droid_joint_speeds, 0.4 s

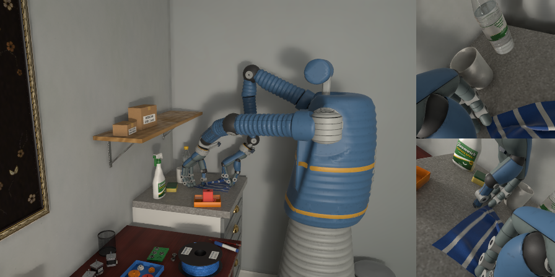R joints 121 6 -11 127 -25 42 10, 541 -334 896, -5 4 -100, 99 11 -4, 0, tips 24 68 197, 37 83 200, 7 80 199, -22 80 193. L joints 88 -19 58 44 -91 -51 52, 740 -238 905, -19 11 -98, -93 31 21, 49, tips 27 -38 198, 37 -113 200, 7 -112 200, -22 -112 193. Torso joints 400. Camera 128 1709 1637, 26 -94 -21, -96 -27 0

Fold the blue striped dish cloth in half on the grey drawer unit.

[0.00, 0.03, -0.03, 0.05, -0.02, 0.05, -0.02, 1.00, 0.000, 0.000, 0.000, 0.000, 0.000, 0.000, 0.000, 0.000, 0.000, 0.000, 0.000, 0.000, 0.00, 0.01, 0.00, 0.01, 0.00, 0.01, 0.00, 0.67, 0.000, 0.000, 0.000, 0.000, 0.004, -0.001, 0.000, 0.000, 0.000, 0.000, 0.000, 0.000, 0.000]
